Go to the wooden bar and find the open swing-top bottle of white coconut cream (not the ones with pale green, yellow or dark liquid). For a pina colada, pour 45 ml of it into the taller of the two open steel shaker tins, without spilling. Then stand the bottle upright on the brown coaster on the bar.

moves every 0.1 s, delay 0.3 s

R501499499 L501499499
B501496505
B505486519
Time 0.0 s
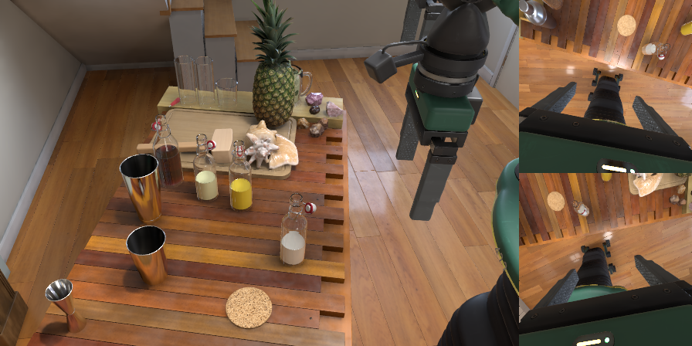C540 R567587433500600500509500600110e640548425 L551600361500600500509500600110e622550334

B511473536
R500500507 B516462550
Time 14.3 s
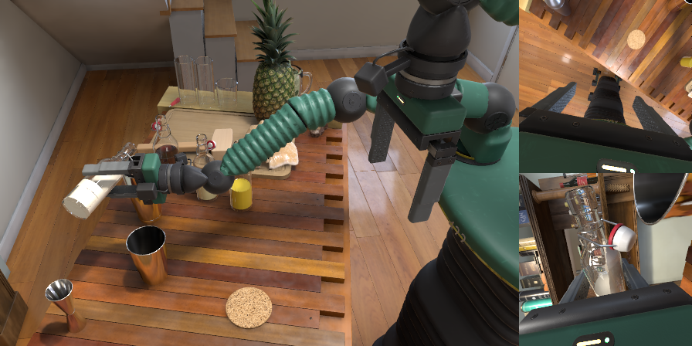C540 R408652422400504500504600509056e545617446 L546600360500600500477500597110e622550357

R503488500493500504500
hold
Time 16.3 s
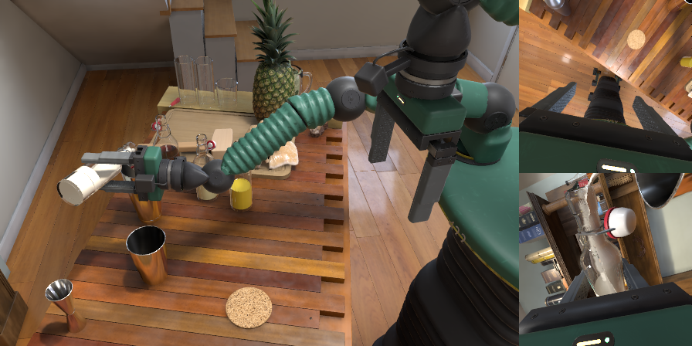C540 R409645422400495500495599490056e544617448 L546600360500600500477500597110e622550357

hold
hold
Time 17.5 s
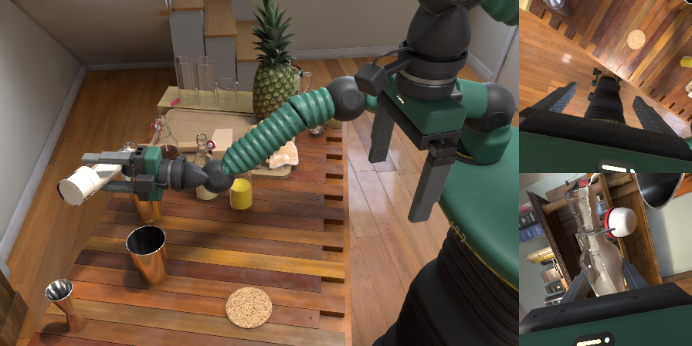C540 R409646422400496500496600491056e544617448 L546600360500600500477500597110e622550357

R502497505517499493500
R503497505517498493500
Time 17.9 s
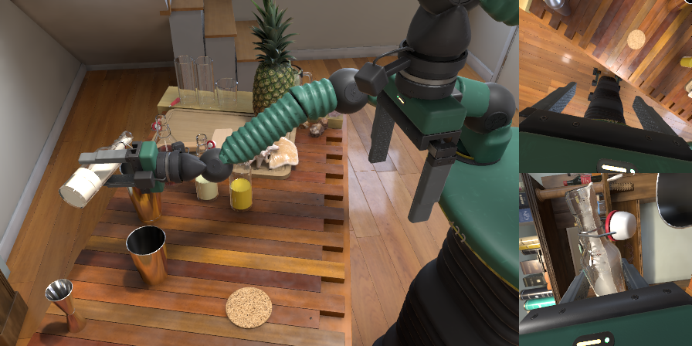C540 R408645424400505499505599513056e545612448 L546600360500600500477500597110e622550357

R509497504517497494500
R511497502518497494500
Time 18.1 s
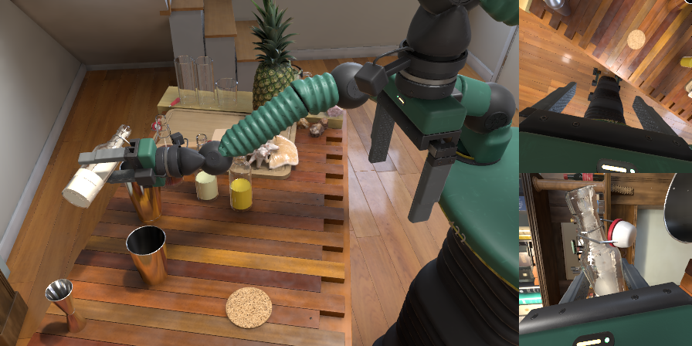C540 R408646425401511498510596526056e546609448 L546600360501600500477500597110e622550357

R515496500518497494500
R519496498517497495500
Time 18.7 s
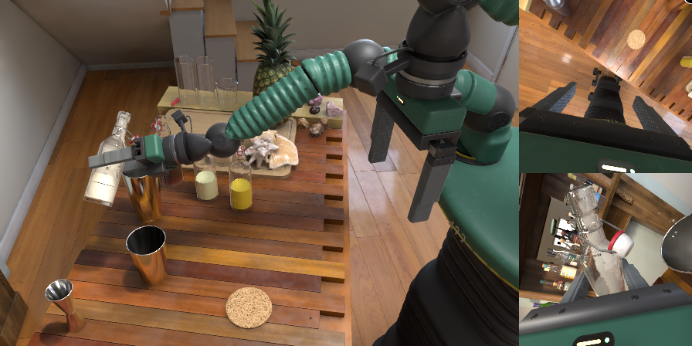C540 R415646426403524497518577561056e550596445 L546600360501600500477500597110e622550357

R543504476517495496500
R546507473516495497500
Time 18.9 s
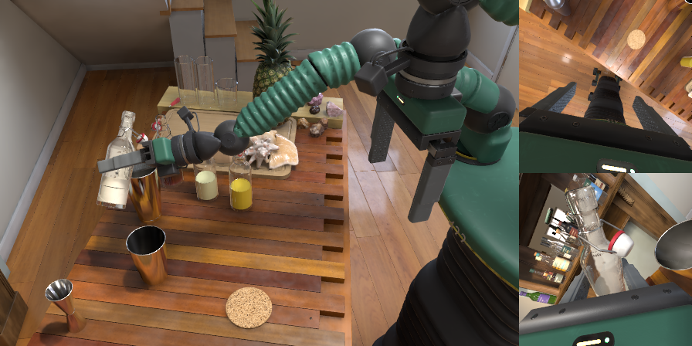C540 R421646424404528497517567572056e553590443 L546600360501600500477500597110e622550357

R547510471515495498500
R547513470514495498500
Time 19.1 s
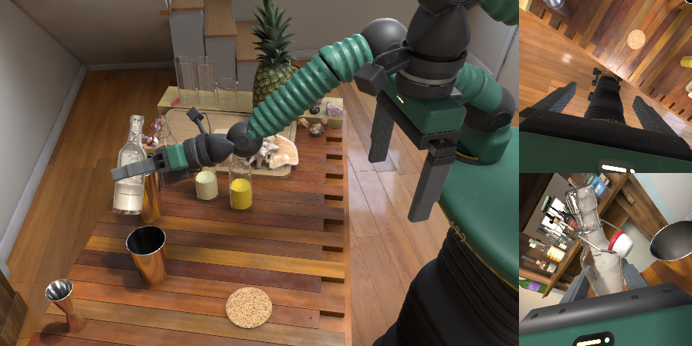C540 R429647420405531497516557580056e557584440 L546600360501600500477500597110e622550357

R546516470513496498500
R544518470512496498500
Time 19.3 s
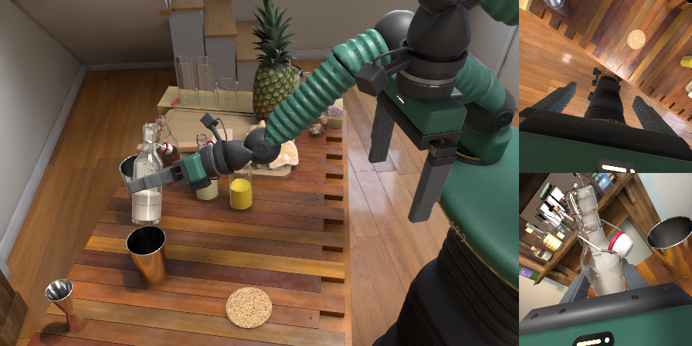C540 R438649414406534497514547587056e561579436 L546600360501600500477500597110e622550357

R543521469511496499500
R542523469510496499500
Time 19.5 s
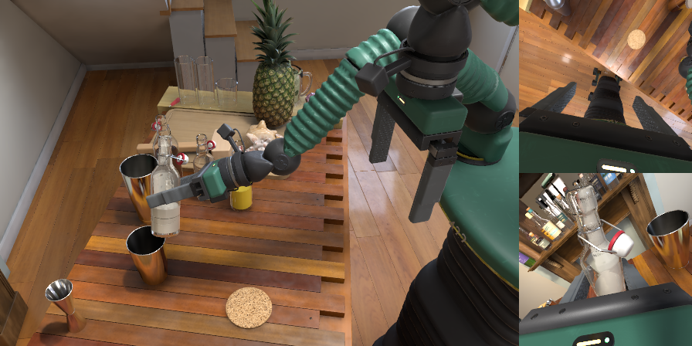C540 R448652408407535497511538592056e566575431 L546600360501600500477500597110e622550357

R541525470510496499500
R539525472510497499500
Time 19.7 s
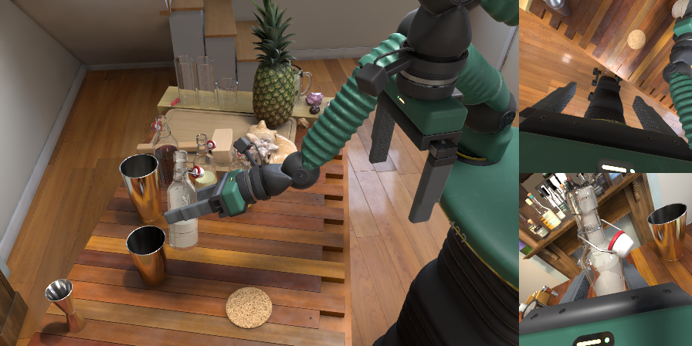C540 R457656402407537497509530595056e569574426 L546600360501600500477500597110e622550357

R537525474510497500500e504512477
R533525477509497500500
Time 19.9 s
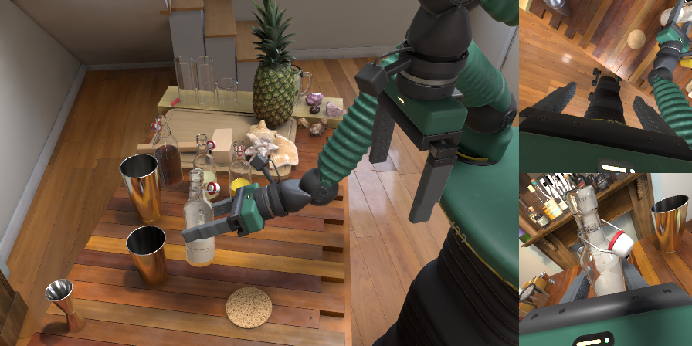C540 R465662396407538497506522597056e571574421 L546600360501600500477500597110e622550357

R528524481507498500500
R523523485506498500500e495517489
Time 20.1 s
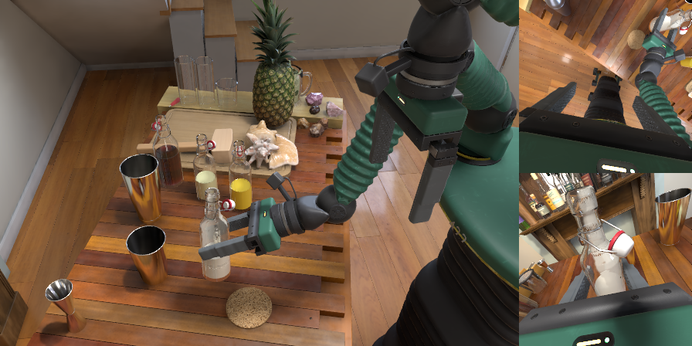C540 R473667390408539498504515599056e573575416 L546600360501600500477500597110e622550357

R518521489505498500500e492517494
R513519492504499500500e491516495
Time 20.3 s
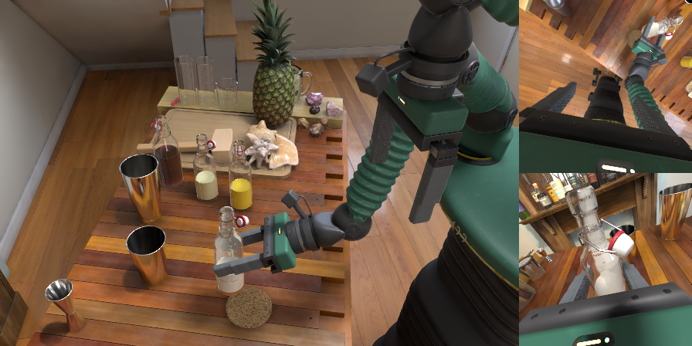C540 R479673385408538498502508600056e574578412 L546600360500600500477500597110e622550357

R509515495503499500500e493514495
R507512497
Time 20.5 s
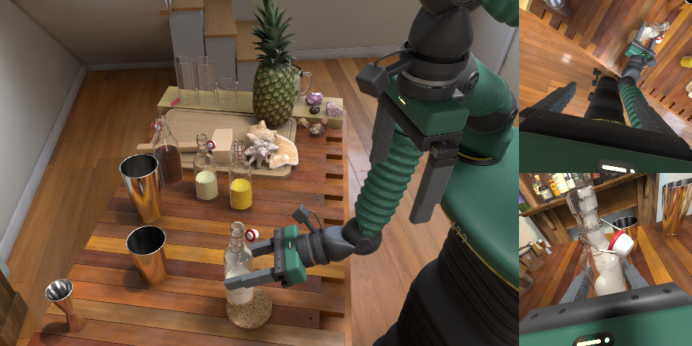C540 R484678382408539499501504600056e574582409 L546600360500600500477500597110e622550357

R504508499
R503505500
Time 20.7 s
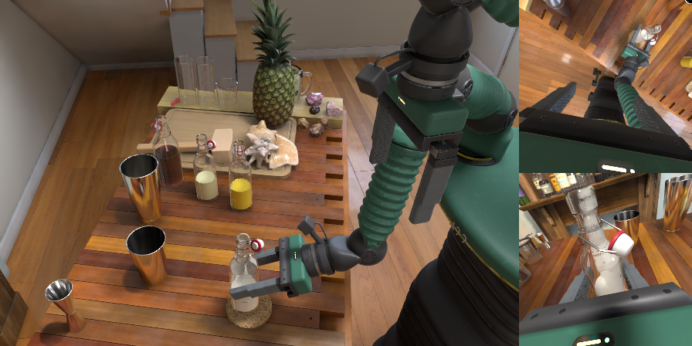C540 R486683380408539500500501600056e572585407 L546600360500600500477500597110e622550357

R502503501
R502502501
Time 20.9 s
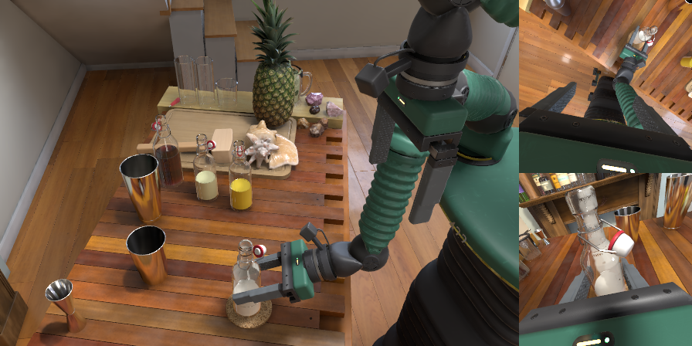C540 R487685380408539499500500600056e571587406 L546600360500600500477500597110e622550357

R501500501501500500500
hold
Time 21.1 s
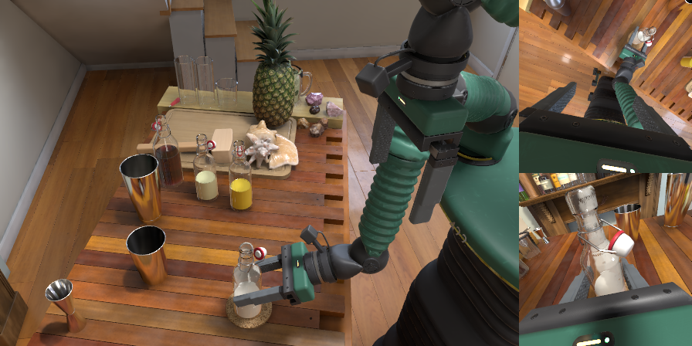C540 R487687380408539499500500600056e570589406 L546600360500600500477500597110e622550357

hold
hold
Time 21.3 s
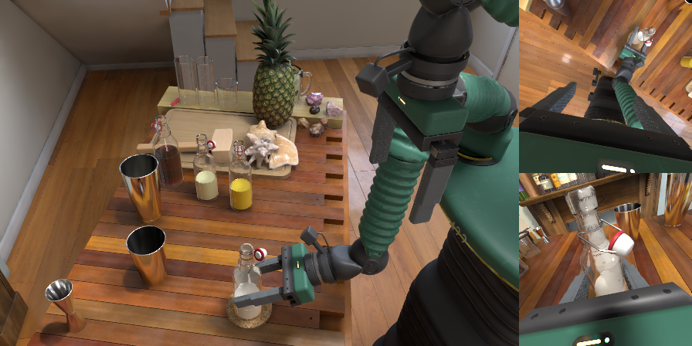C540 R487687380408538499499500600056e570589406 L546600360500600500477500597110e622550357

hold
R501500501500500500532
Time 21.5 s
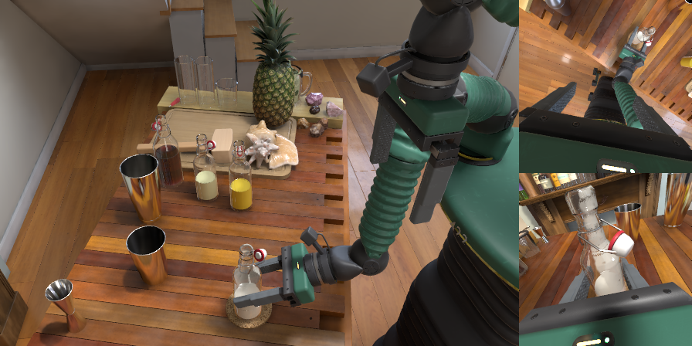C540 R487687379408539500500500600056e570589405 L546600360500600500477500597110e622550357

hold
R501499501
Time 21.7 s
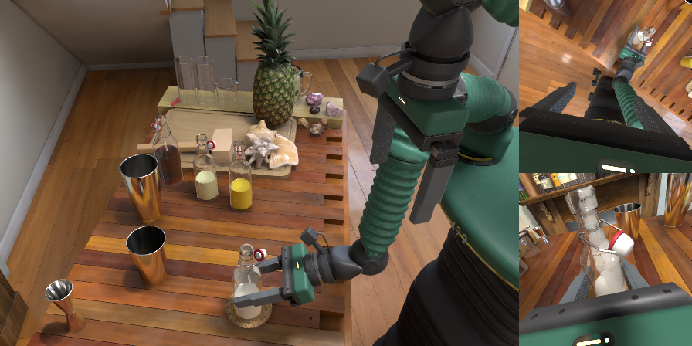C540 R487687379408539500500500600056e570589405 L546600360500600500477500597110e622550357

hold
hold
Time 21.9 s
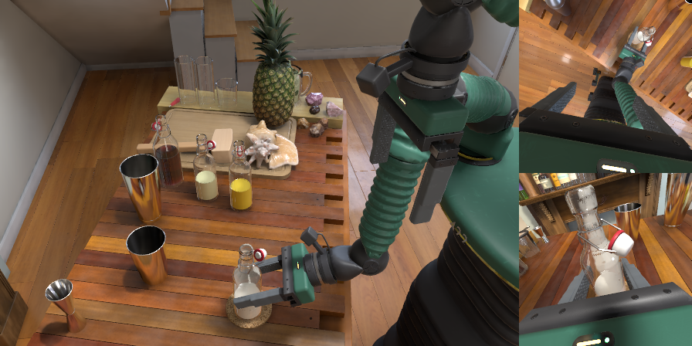C540 R487688380408539500500500600065e570589405 L546600360500600500477500597110e622550357

hold
R504497501
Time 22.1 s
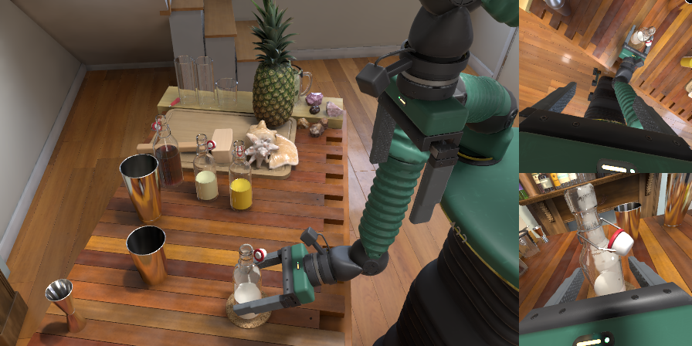C540 R487688380408539500500500600088e570590405 L546600360500600500477500597110e622550357

R513493502e501493504
R523487502e505486506
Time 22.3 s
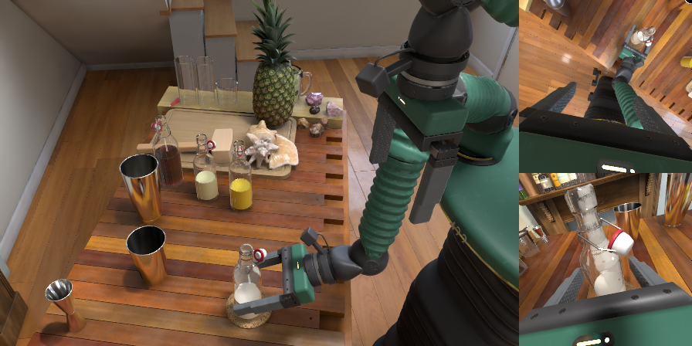C540 R487688380408539500500500600088e570590405 L546600360500600500477500597110e622550357

R532479502e509480507
R538474501e512476509
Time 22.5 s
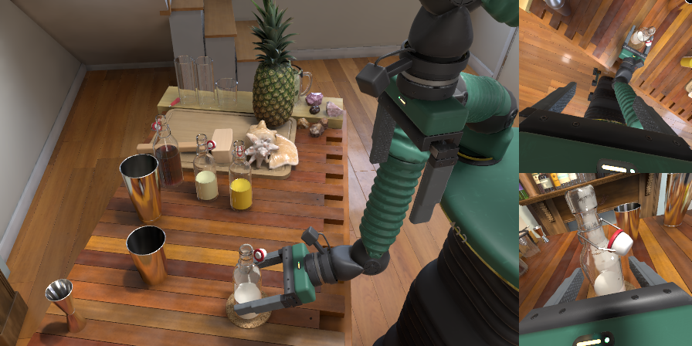C540 R488687380408539500499500600088e570589405 L546600360500600500477500597110e622550357

R540468501e516472511
R538465501e517472513
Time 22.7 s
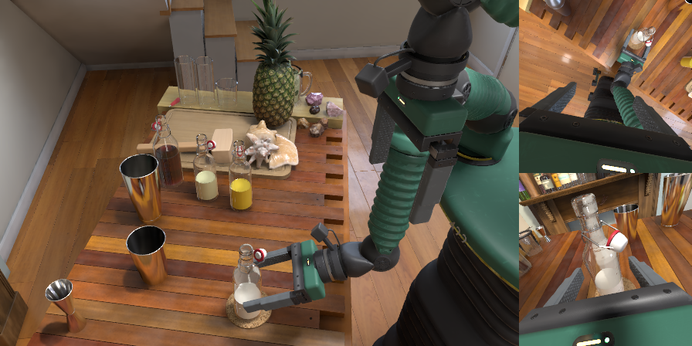C540 R494684380408539499499500600088e571586407 L546600360501600500477500597110e622550357

R534465500e516474515
R527469501e515478514
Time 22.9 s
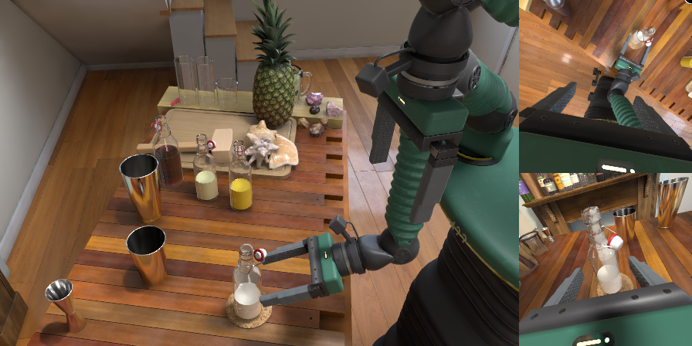C540 R502679380408539499499500600088e574581408 L546600360500600500477500597110e622550357

R518476502
R510484502
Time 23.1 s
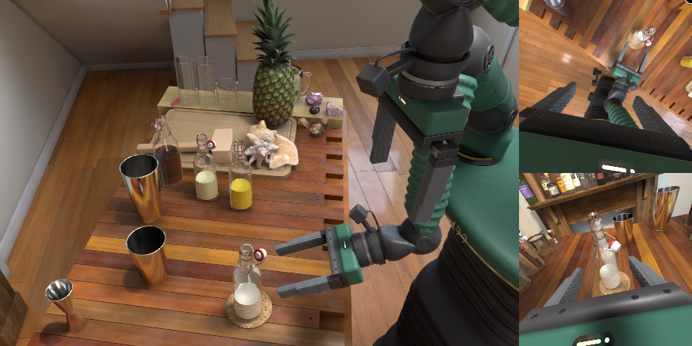C540 R510672380408539499499500600088e578575411 L546600360500600500477500597110e622550357

R504492501
hold
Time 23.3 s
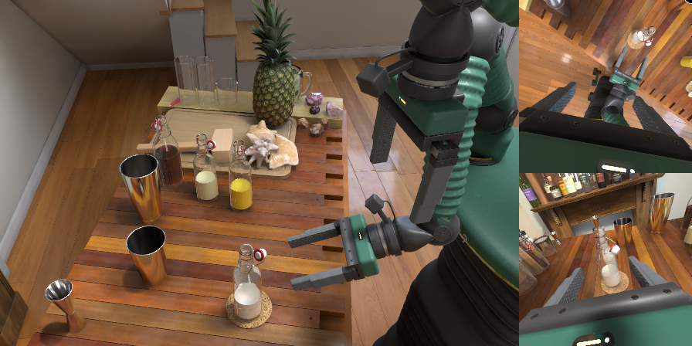C540 R515666380408539499499500600088e581570415 L546600360500600500477500597110e622550357

hold
R501498501
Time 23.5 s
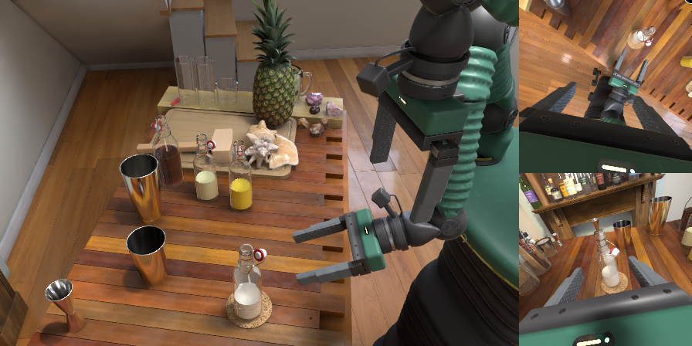C540 R516663380408539499499500600088e583567416 L546600360500600500477500597110e622550357

hold
hold
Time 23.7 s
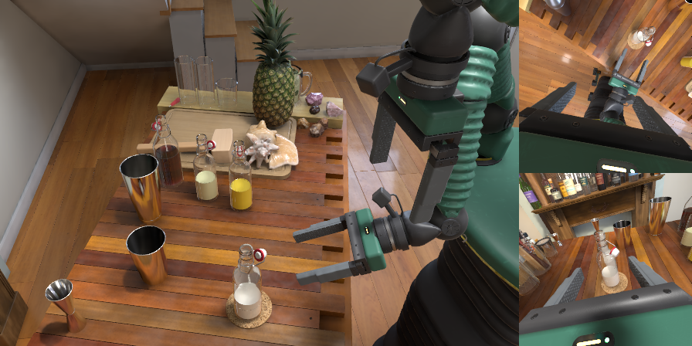C540 R516663380408539500499500600088e584567416 L546600360500600500477500597110e622550357

hold
hold
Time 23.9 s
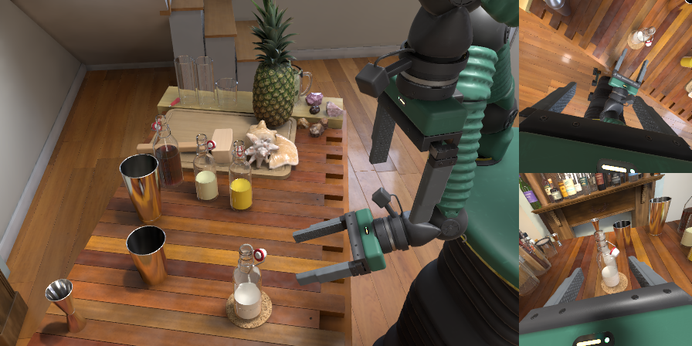C540 R516663380408539500500500600088e584567416 L546600360500600500477500597110e622550357

hold
hold
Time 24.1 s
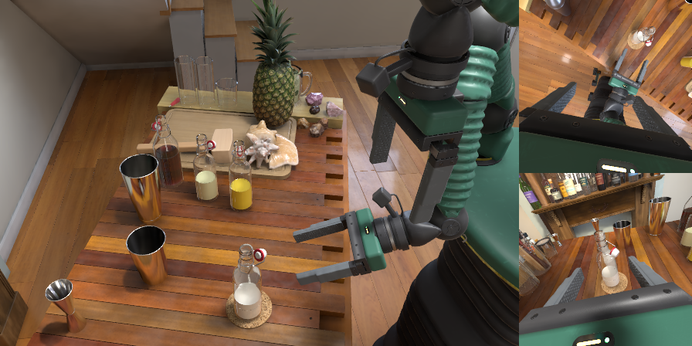C540 R516663380408539500500500600088e584567416 L546600360500600500477500597110e622550357

hold
hold
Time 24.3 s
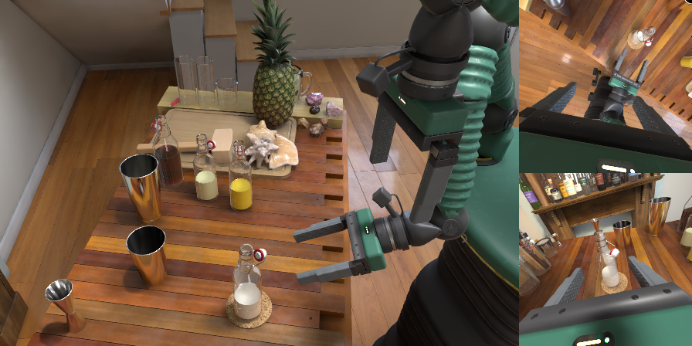C540 R516663380408539500500500600088e584567416 L546600360500600500477500597110e622550357

hold
hold
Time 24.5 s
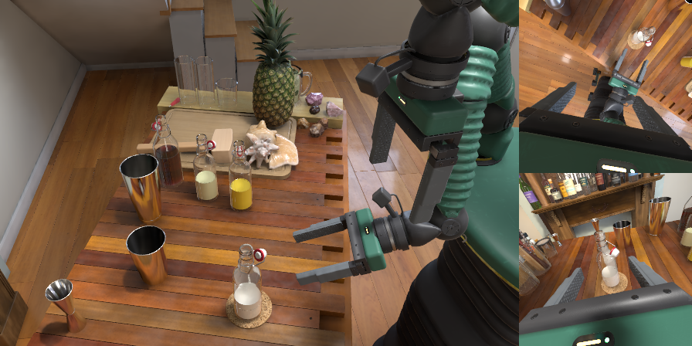C540 R516663380408539500500500600088e584567416 L546600360500600500477500597110e622550357

hold
hold
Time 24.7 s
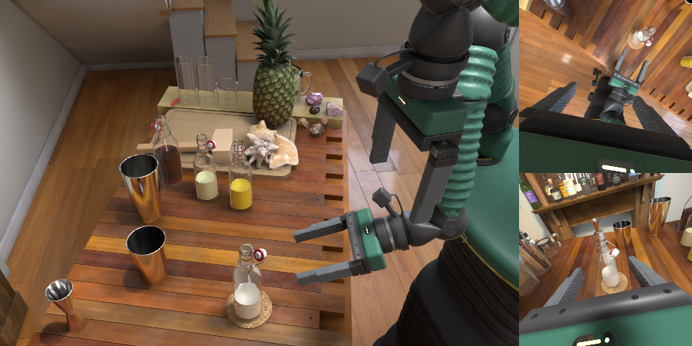C540 R516663380408539500500500600088e584567416 L546600360500600500477500597110e622550357

hold
hold
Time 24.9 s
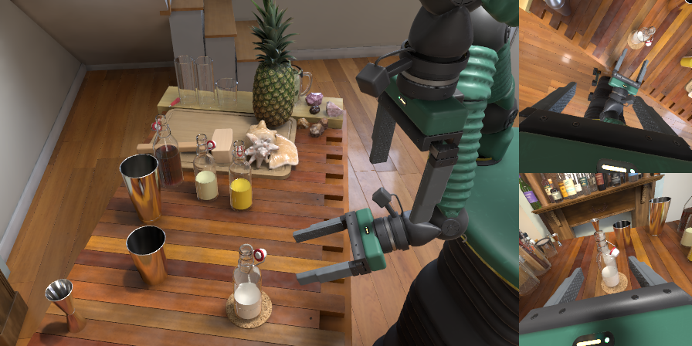C540 R516663380408539500500500600088e584567416 L546600360500600500477500597110e622550357

hold
hold
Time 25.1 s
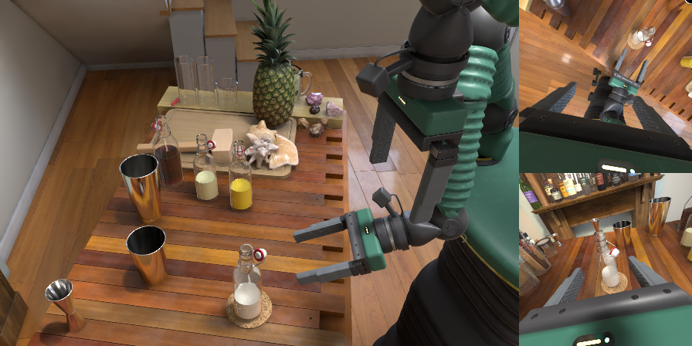C540 R516663380408539500500500600088e584567416 L546600360500600500477500597110e622550357

done
